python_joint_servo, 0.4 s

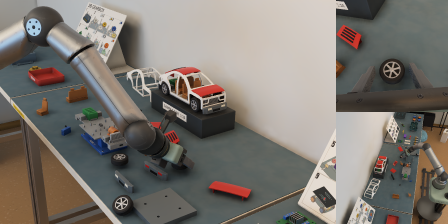R joints 44 54 -13 85 79 56 -126, 566 -413 32, 71 25 -66, 34 -94 0, 68. Torso joints 525. Base. Camera -83 -1351 671, 50 77 -39, 84 -54 0
arm.servo_j([0.759, 0.946, -0.224, 1.477, 1.370, 0.986, -2.200])
arm.gripper.move(0.068)
torso.move(0.525)
base.move(0.000, 0.000, 0.000)

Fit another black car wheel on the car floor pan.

arm.servo_j([0.759, 0.947, -0.223, 1.475, 1.371, 0.984, -2.199])
arm.gripper.move(0.028)
